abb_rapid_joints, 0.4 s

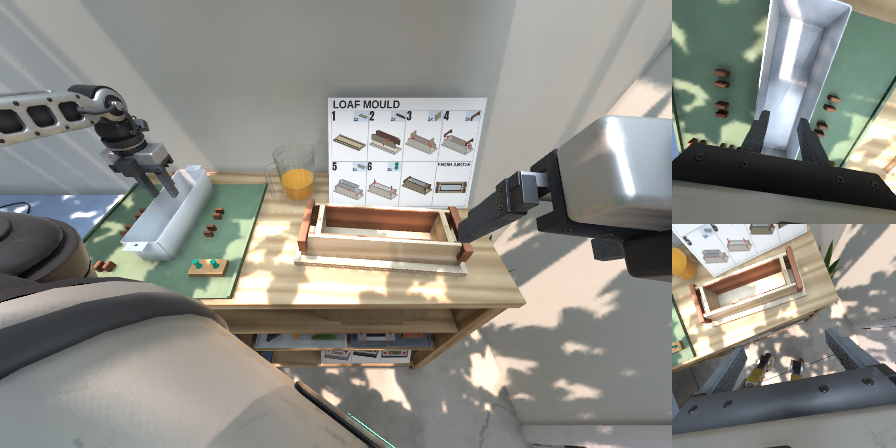R joints -38 147 77 133 -70 68 -104, 313 -58 318, 38 14 -91, 35 -94 0, 110. L joints 68 101 -82 80 -84 78 9, 270 640 113, 0 0 -100, 50 -86 0, 40. Torso joints 460. Base. Head 30 48. Camera 108 39 481, 58 34 -74, 50 -87 0
T_ROB_R: MoveAbsJ [-37.6,146.9,76.5,132.9,-69.7,68.3,-104.2], vmax, fine, tool0;
T_ROB_R: g_MoveTo 110.0;
T_ROB_L: MoveAbsJ [68.1,101.3,-81.7,80.2,-83.6,77.7,8.8], vmax, fine, tool0;
T_ROB_L: g_MoveTo 39.7;
Set_torso [459.9];
Set_base [0.0,0.0,0.0];
Set_head [30.1,48.0];

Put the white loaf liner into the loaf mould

T_ROB_L: MoveAbsJ [65.0,99.0,-86.4,78.1,-81.7,70.2,8.0], vmax, fine, tool0;
T_ROB_L: g_MoveTo 60.7;
